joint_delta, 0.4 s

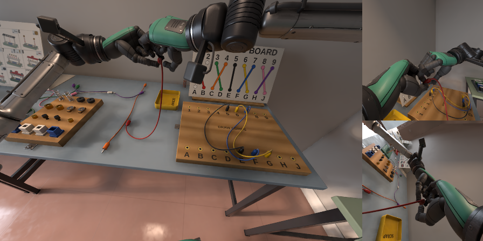R joints -32 129 67 120 61 -28 30, 580 -32 1047, 65 14 -75, 37 80 47, 14, tips 18 27 106, 17 67 107, 6 44 74, -10 40 66, -22 39 59. L joints 82 26 -42 76 133 -61 -24, 579 -27 1052, -36 -80 -47, -46 59 -66, 1, tips 16 -36 124, 16 -58 126, 7 -45 63, -10 -43 56, -22 -41 51. Torso joints 127. Base. Camera 215 -18 1163, 70 -18 -69, -19 -98 6

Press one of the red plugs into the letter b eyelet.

R500500500500501500499493t500505500i501494500m500500500r500500500l500500500 L500500500500500500500499t501488496i502512496m500500500r500500500l501500501 B500500500
